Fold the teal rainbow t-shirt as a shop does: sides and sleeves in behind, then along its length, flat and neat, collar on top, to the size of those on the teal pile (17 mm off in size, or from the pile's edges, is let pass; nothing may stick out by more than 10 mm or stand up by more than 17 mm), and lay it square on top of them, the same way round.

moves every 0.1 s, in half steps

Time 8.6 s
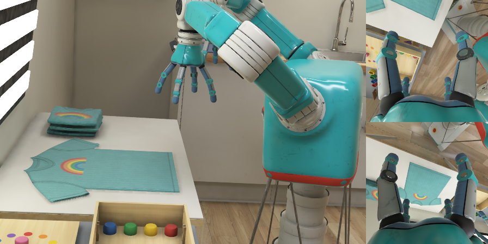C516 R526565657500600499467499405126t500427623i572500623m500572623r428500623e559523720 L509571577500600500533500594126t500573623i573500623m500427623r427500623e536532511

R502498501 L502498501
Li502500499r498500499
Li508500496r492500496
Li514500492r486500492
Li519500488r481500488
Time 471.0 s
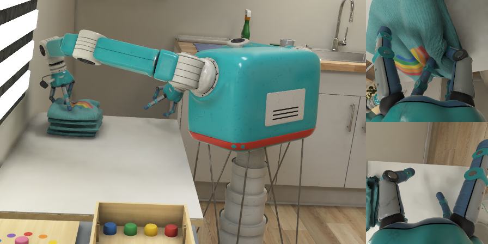C516 R489630766448575541559567454066t500460623i596500608m500539623r403500608e565572796 L406623727530595508408531477007t500535622i582500619m500514618r418500619e434561665

Lt500506501i498500501m500494504r501500501
Li503500498m500494504r496500498
Lt500503500i506500497m500495503r494500497
Lt500502500i507500496m500496502r494500496
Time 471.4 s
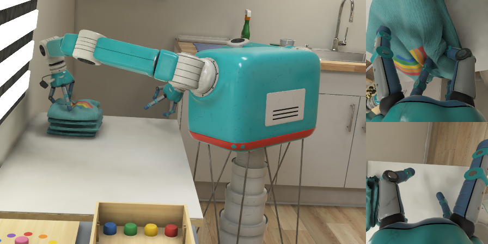C516 R489630766448575541559567454066t500460623i596500608m500539623r403500608e565572796 L406623727530595508408531477020t500540623i583500618m500507622r416500618e434561665

Lt500502500i507500496r494500496
Lt500502500i506500496m500497502r495500496
Li504500497r495500496
Li504500497m500496502r496500497
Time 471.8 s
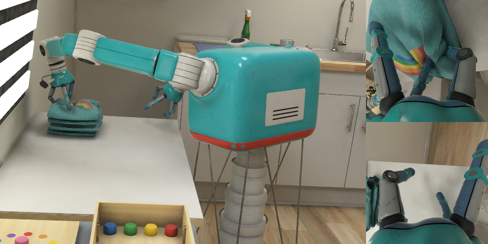C516 R489630766448575541559567454066t500460623i596500608m500539623r403500608e565572796 L406623727530595508408531477023t500543623i591500613m500506623r409500613e434561665

L498496499499500504500
L497496497498500506500r498500498
L495496496498500508500i502500498m500498501
L493498496497500510500r498500499
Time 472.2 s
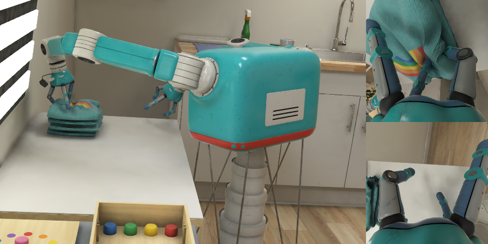C516 R489630766448574541559567454066t500460623i596500608m500539623r403500608e565572796 L405623727526596506406526477025t500543623i593500611m500504624r407500611e434560665

L491498495498500512500
L491496495498500512500
L491494495496500511500
L490496497496500511500
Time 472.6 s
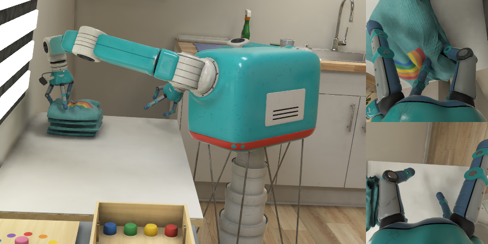C516 R489630766448574541559567454066t500460623i596500608m500539623r403500608e565572796 L403622726517598504404517476026t500543623i592500612m500503624r406500610e434558664

L490498497496500511500
L490498497499500510500t500493500i503500497m500495502r498500498
L492498498499500510500t500490500m500478503
L495498496498500508500t500493500m500464500
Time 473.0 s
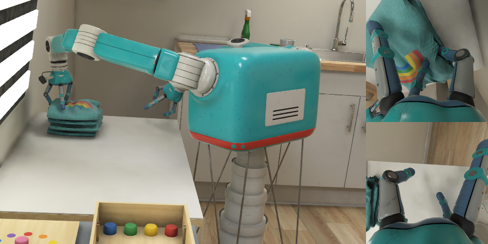C516 R489630766448574541559567454066t500460623i596500608m500539623r403500608e565572796 L400623725509600503403510476028t500536623i592500612m500494626r404500609e434557664

L497496497i506500495m500469499
Lm500477497
Li503500497
Li502500498m500494499
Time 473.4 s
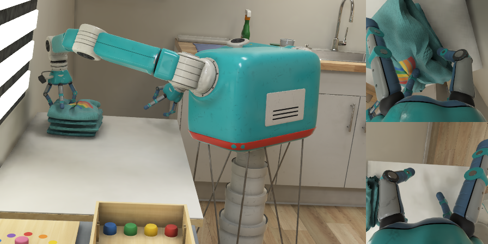C516 R489630766448575541559567454066t500460623i596500608m500539623r403500608e565572796 L400623725509600502403509476054t500535623i595500610m500468623r404500608e434556664

hold
Li502500498
Li503500497
L501498498499500502500
L499498497499500504500
L496498499500500506500i502500498
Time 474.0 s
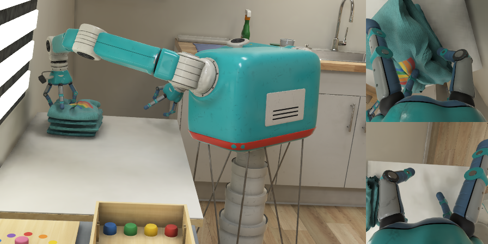C516 R489630766448575541559567454066t500460623i596500608m500539623r403500608e565572796 L400623725507600502403508476055t500535623i594500610m500466623r404500608e434556664

L494498498500500506500
L493496496498500506500
L491496495498500508500
L490496497498500508500
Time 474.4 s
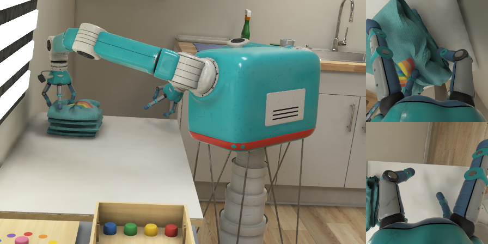C516 R489630766448575541559567454066t500460623i596500608m500539623r403500608e565572796 L398623725502600501403503476055t500535623i594500611m500466623r404500608e434556664

L489496496498500508500
L490496497497500510500i502500498
L490494497500500508500
L489494495500500508500
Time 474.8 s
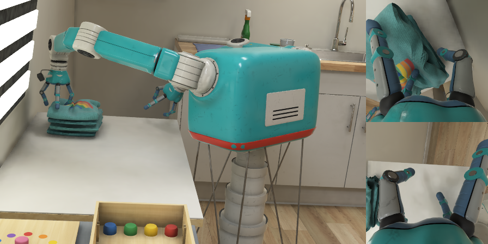C516 R489630766448575541559567454066t500460623i596500608m500539623r403500608e565572796 L395623724496600499403496476055t500535623i593500611m500466623r404500608e434555664

L489496495498500506500i502500498
L492496498498500506500
L493496496
L495494496499500504500i502500498
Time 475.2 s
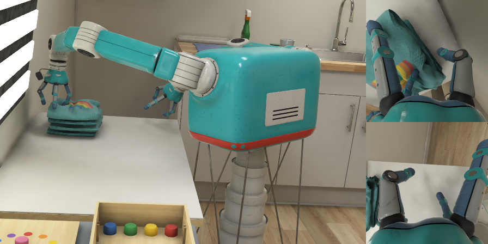C516 R489630766448575541559567454066t500460623i596500608m500539623r403500608e565572796 L393622724492600498403492476056t500535623i592500612m500466623r404500608e434554664

Li504500496
hold
hold
L503484499
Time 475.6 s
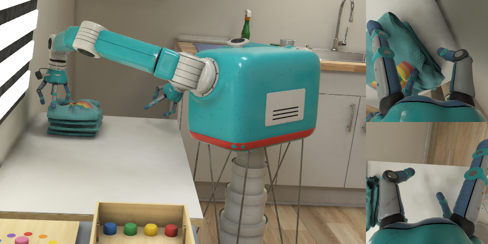C516 R489630766448575541559567454066t500460623i596500608m500539623r403500608e565572796 L392622723491600498403491476056t500535623i592500612m500466623r404500608e434554664

L503470499
L504464499501498498500
L505466497501494498500
L506472494501488498500
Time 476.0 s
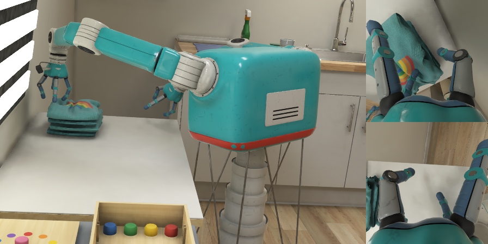C516 R489630766448574541559567454066t500460623i596500608m500539623r403500608e565572796 L393616723492600498404492474056t500535623i592500612m500466623r404500608e435551663

L507478490503484499500
L509480486503482497500
L510484480501482496500
L511488478501484496500
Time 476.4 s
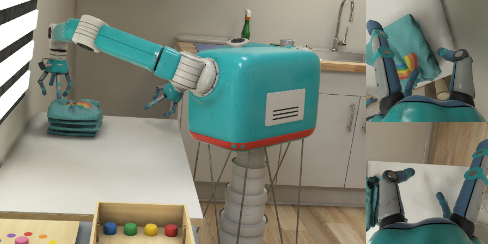C516 R489630766448575541559567454066t500460623i596500608m500539623r403500608e565572796 L395612720495600498408494461056t500535623i592500612m500466623r404500608e435549660

L512490476501484496500
L510492476501486498500
L508494480501490498500
L505496489501494498500
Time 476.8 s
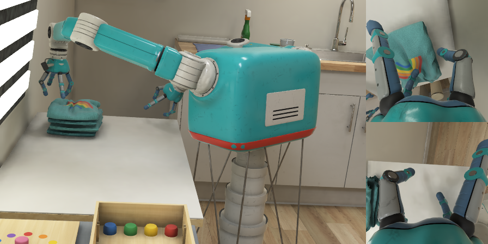C516 R489630766448574541559567454066t500460623i596500608m500539623r403500608e565572796 L397611716497600498412496452056t500535623i592500612m500466623r404500608e434547654

hold
hold
Lt500499500i503500497
Lt500491502i494500504m500503502r506500505
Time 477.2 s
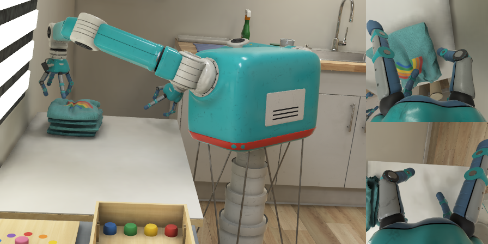C516 R489630766448575541559567454066t500460623i596500608m500539623r403500608e565572796 L397611715497600498413497451055t500534623i592500613m500466623r404500608e434547654

Lt500473501i470500516m500505505r534500520
Lt500457495i448500519m500509507r559500523
Lt500455487i443500512m500516504r566500516
Lt500468486i459500504m500512502
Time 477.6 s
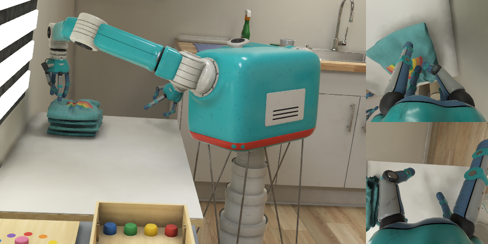C516 R489630766448575541559567454066t500460623i596500608m500539623r403500608e565572796 L397611715497600498413497451000t500488618i538500633m500475630r461500632e434547654

Li474500499
Lt500495496i490500499
Lt500498498i474500491m500526491r529500490
Lt500506501i444500446m500558443r558500443
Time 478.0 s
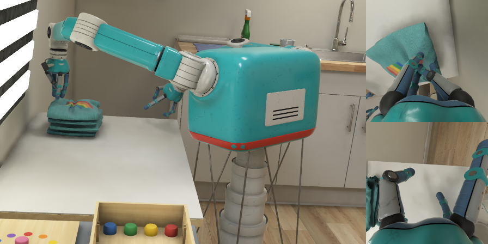C516 R489630766448575541559567454066t500460623i596500608m500539623r403500608e565572796 L397611715497600498413497451000t500482615i518500630m500479631r483500630e434547654

Lt500515501i461500401m500541399r538500398
Lt500516498i495500394m500516390r502500393
Lt500513498i498500396m500511391r498500395
Lt500511501i499500398r498500396
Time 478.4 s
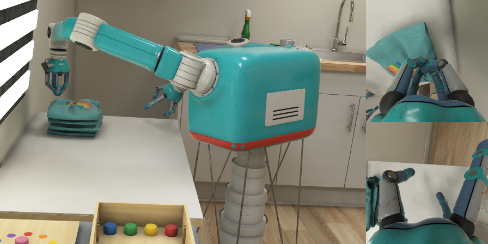C516 R489630766448575541559567454066t500460623i596500608m500539623r403500608e565572796 L397611715497600498413497451000t500494607i503500618m500493621r497500617e434547654

Lt500508503i500500400m500504396r497500399
Lt500507505i501500402m500503399r496500401
L501498496i502500405m500502403r495500403
L501508490t500509511i503500409m500500407r495500406e502494494
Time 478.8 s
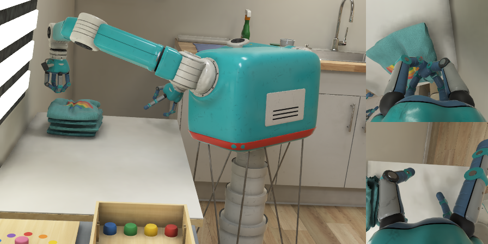C516 R489630766448575541559567454066t500460623i596500608m500539623r403500608e565572796 L397611715497600498413497451000t500494598i504500608m500494609r497500608e434547654

L500518485m500500410r495500408e499502489
L499522483i503500412m500499411r494500409e498506487
L497524482t500509515i504500413r494500410
L499526489i504500413m500499412
